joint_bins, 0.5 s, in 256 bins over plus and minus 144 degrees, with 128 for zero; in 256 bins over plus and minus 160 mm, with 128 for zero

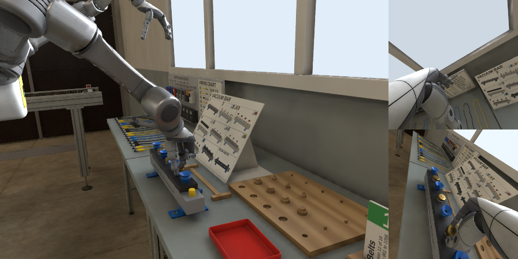R joints 64 104 -98 115 117 -17 -36, 475 -525 94, 0 -1 -100, 81 59 0, 13, tips 15 29 134, 17 70 136, 7 47 80, -11 43 71. L joints 111 37 -67 69 -102 90 -124, 674 -29 505, 0 0 -100, -100 0 0, 104, tips 9 10 133, 25 -112 135, 6 -113 135, -11 -113 131. Torso joints 757. Camera 85 -1242 415, 51 82 -24, 84 -54 -5

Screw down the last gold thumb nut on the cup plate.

119 129 128 131 72 136 188 0 128 132 127 129 124 127 128 128 125 128 128 125 128 128 128 128 128 128 128 255 128 128 128 128 128 128 128 128 128 128 128 128 128
